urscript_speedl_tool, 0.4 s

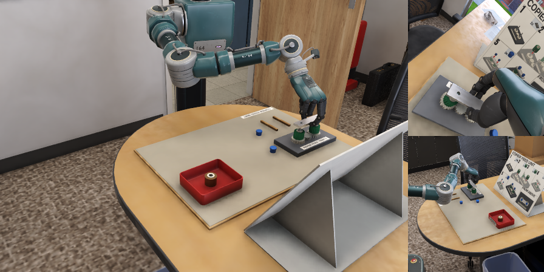R 329 474 947, 1 100 1, 55 0 -83, 21, tips 15 28 124, 23 63 126, 6 64 125, -11 42 56, -22 42 51. Base. Camera 566, 1 49 87, 100 -1 0

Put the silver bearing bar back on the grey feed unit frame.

speedl(in_tool([-0.004, -0.005, 0.002, 0.00, 0.00, 0.00]), a=5)
rq_move(240)
set_thumb([0.000, 0.000, 0.000])
set_index([0.000, 0.000, 0.000])
set_middle([0.000, 0.000, 0.000])
set_ring([0.000, 0.000, 0.000])
set_little([0.000, 0.000, 0.000])
set_base([0.000, 0.000, 0.000])
